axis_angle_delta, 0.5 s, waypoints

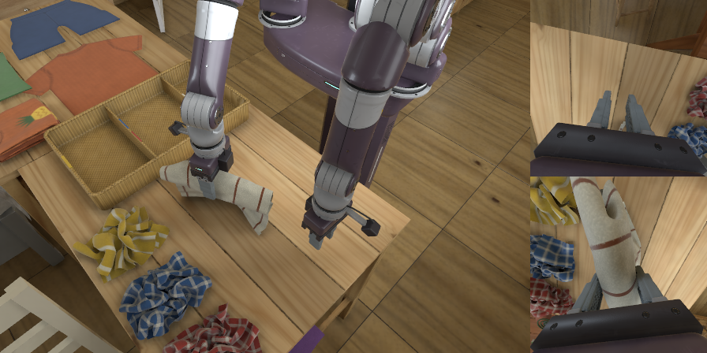R 485 22 160, 0 0 -100, -91 -41 0, 56. L 397 273 121, 0 0 -100, 100 0 0, 28. Base. Camera 742 462 831, -42 -44 -79, -72 69 -1

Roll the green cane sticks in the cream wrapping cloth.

right position: -3.3 -1.2 -3.2; rotation: -0.03 0.00 1.00 2.4; gripper: 5.0
left position: 0.2 0.6 0.1; rotation: 0.97 -0.23 0.11 0.2
base: 0.0 0.0 0.0
